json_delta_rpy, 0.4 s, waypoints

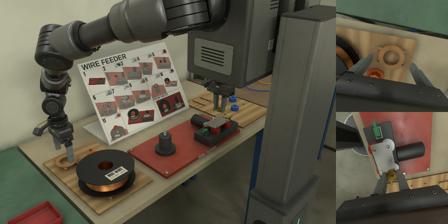R 313 -225 127, 0 0 -100, 100 2 0, 26. L 574 373 57, 0 0 -100, 100 -3 0, 102. Base. Camera -414 755 731, 65 -61 -46, -69 -73 -1

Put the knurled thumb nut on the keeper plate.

{"right": {"position": {"x": 2.8, "y": 31.8, "z": -7.5}, "rotation": {"roll": 0.1, "pitch": 0.0, "yaw": 0.1}, "grip": 0.00}, "left": {"position": {"x": -0.1, "y": -0.4, "z": 0.3}}}
